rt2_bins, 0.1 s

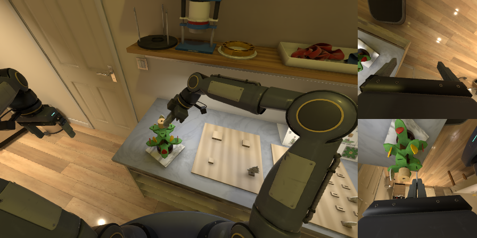R 470 42 1145, -3 57 -82, -100 -4 1, 2. L 400 464 1163, 0 0 -100, 0 100 0, 110. Base. Camera 54 -1 1585, 70 -2 -71, -3 -100 0

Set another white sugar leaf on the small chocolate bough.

0 128 133 122 129 128 129 244 128 128 128 128 128 128 0 128 128 128
